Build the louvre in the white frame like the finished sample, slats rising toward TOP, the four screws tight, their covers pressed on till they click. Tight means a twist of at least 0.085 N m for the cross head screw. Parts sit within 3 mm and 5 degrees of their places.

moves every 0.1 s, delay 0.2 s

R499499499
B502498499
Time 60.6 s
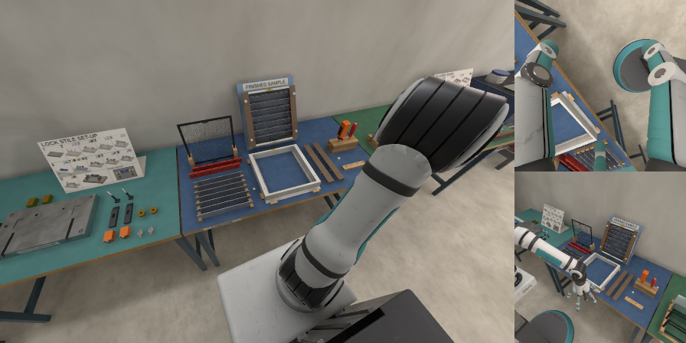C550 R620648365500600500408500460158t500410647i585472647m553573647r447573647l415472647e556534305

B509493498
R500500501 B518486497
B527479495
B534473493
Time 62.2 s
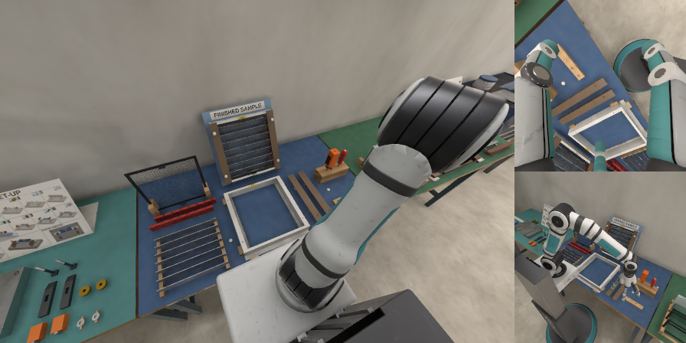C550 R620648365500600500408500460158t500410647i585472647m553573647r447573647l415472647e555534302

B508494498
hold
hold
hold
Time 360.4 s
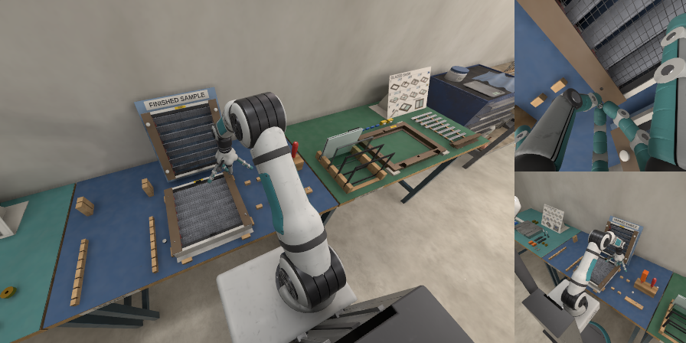C550 R463681411500600500460500592008t500489646i608464633m507509646r492510647l391465633e500556339

R499508499
R500509499r501499499
R500510500
R501509500
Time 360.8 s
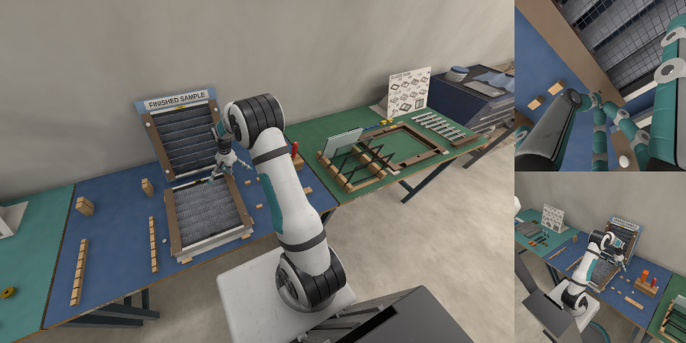C550 R462684411500600500460500592007t500489646i608464633m507509646r492510647l391465633e499557340

R501507499
R502503499
hold
hold
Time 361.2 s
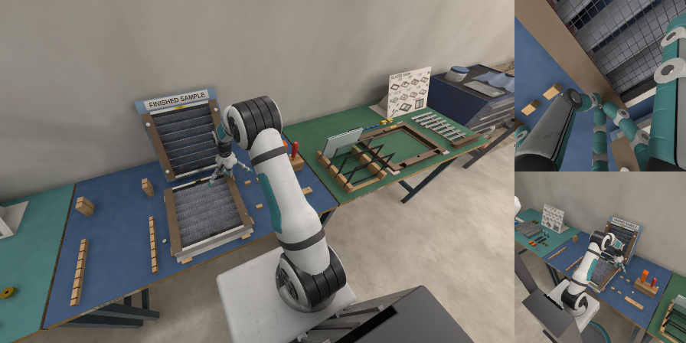C550 R462688411500600500460500592007t500489646i608464633m507509646r493510647l391465633e498559342

R501499499
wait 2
R501500501
R501501501
R501501500
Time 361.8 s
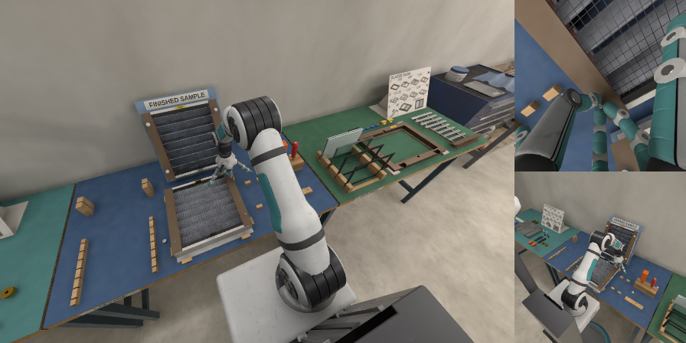C550 R462688410500600500460500592007t500489646i608464633m507509646r493510646l391465633e498559342

hold
hold
R501500500
hold
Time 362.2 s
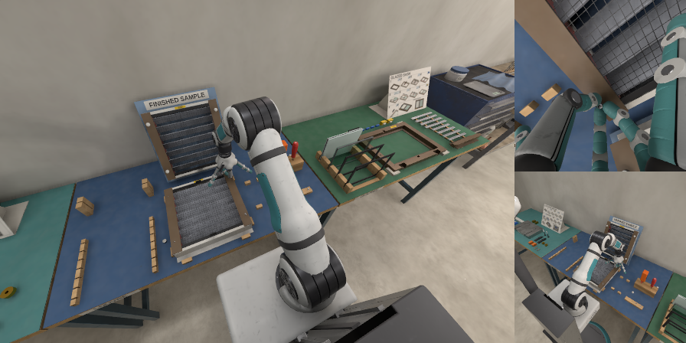C550 R462689411500600500460500592007t500489646i608464633m507509646r493510646l391465633e498560342

R501500499
R502501499
hold
hold
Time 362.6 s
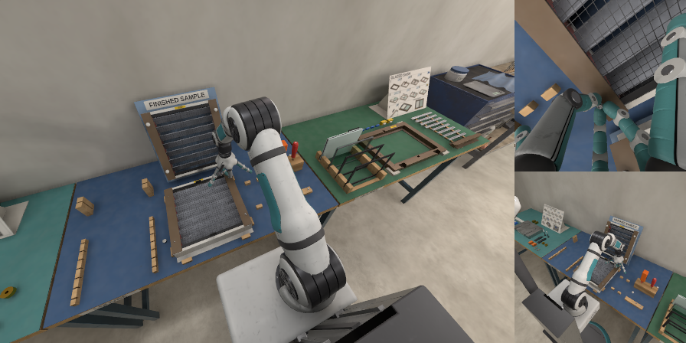C550 R462689411500600500460500592007t500489646i608464633m507509646r493510646l391465633e498560342

R501499499
hold
hold
hold
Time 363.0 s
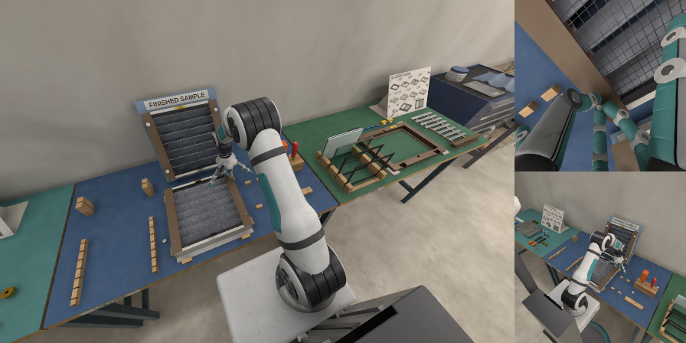C550 R462689411500600500460500592007t500489646i608464633m507509646r493510646l391465633e498560342

R502499499
R503498499
hold
hold
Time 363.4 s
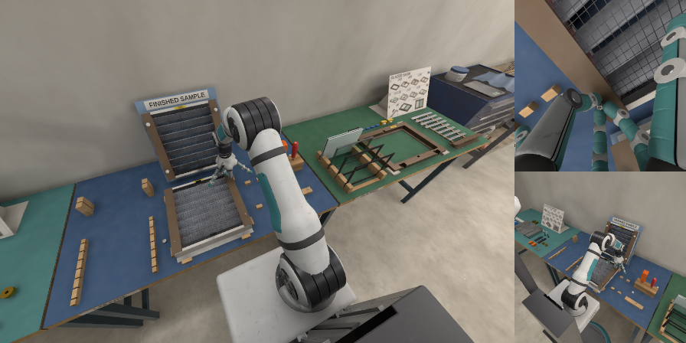C550 R462689411500600500460500592007t500489646i608464633m507509646r493510646l391465633e498560342

R501499499
hold
hold
R501500500
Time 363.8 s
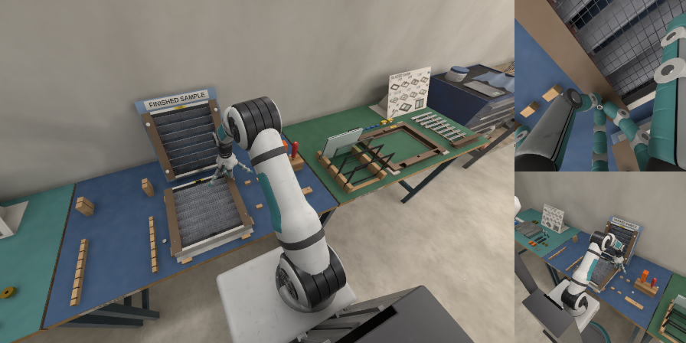C550 R462689411500600500460500592007t500489646i608464633m507509646r493510646l391465633e498560342

R501501500
Rr501500500
hold
hold
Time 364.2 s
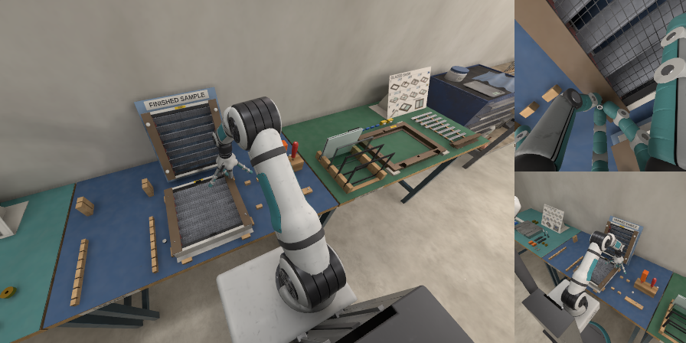C550 R462690411500600500460500592007t500489646i608464633m507509646r493510646l391465633e498560342

R501500500
R500501501r501499499
R500501500
R500501499
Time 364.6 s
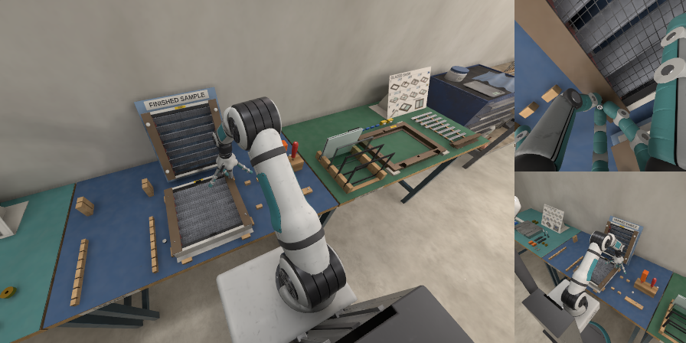C550 R462690411500600500460500592008t500489646i608464633m507509646r493510647l391465633e498560342

R501500499m500499499
hold
hold
R502499500
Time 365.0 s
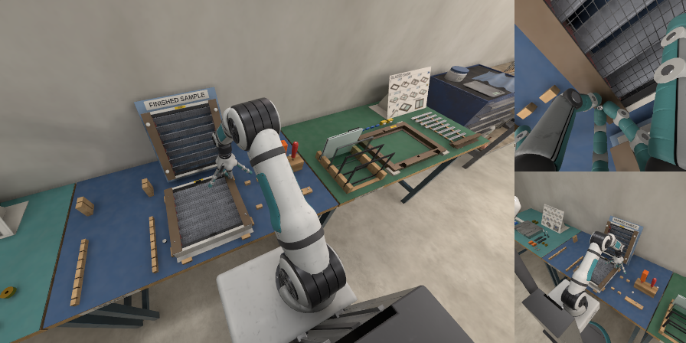C550 R462690411500600500460500592007t500489646i608464633m507509646r493510646l391465633e498561343

R503499500
hold
R502500499
Rm499500500
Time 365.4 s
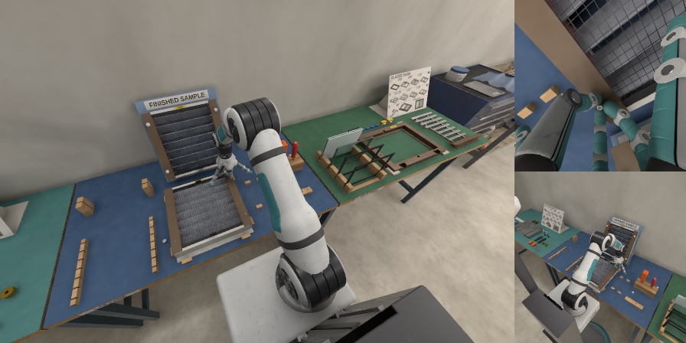C550 R462690411500600500460500592007t500489646i608464633m508509646r493510646l391465633e498561343

R501500500
hold
hold
R500499499
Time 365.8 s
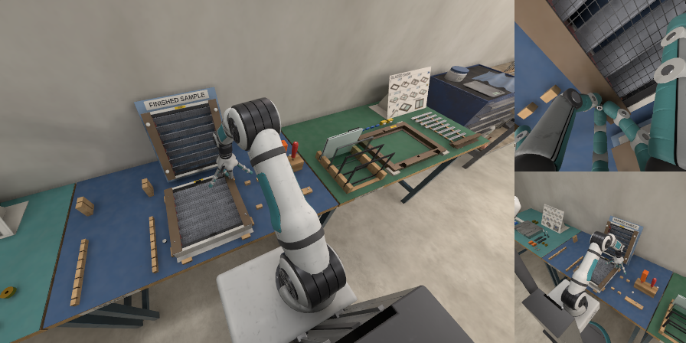C550 R462691411500600500460500592007t500489646i608464633m507509646r493510646l391465633e498561343

R499499499
R499498500
R501497500
hold
